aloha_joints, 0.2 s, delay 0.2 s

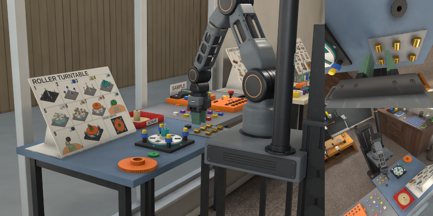R joints 22 23 129 0 28 -21, 381 -130 59, -1 0 -100, -2 -100 0, 30. Torso joints 490. Base. Camera -470 1409 496, 54 -81 -22, -83 -56 0
[0.385, 0.406, 2.245, 0.005, 0.497, -0.371, 0.32, 0.490, 0.000, 0.000, 0.000]

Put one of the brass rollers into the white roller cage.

[0.388, 0.436, 2.242, 0.008, 0.472, -0.372, 0.32, 0.490, 0.000, 0.000, 0.000]
